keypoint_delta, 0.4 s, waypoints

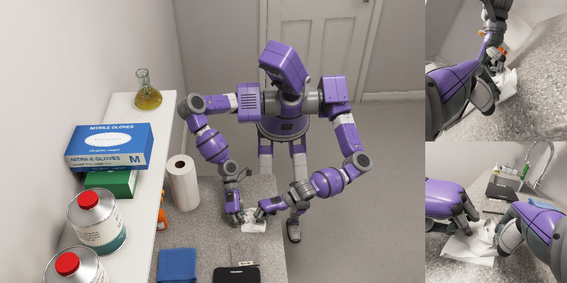R 23 1330 942, 32 91 -24, -26 -16 -95, 0, tips 21 44 80, 17 48 124, 6 44 74, -10 41 67. L 88 1329 945, -44 86 -25, 88 47 7, 0, tips 21 -44 81, 17 -49 125, 6 -44 74, -10 -40 66. Camera 1342, -5 68 73, 100 7 0

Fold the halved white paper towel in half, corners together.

R500501500500500500500500500t500500500i500501500m500500500r500500500 L507501501500500500500500500t501500500i500500500m500500501r500500500
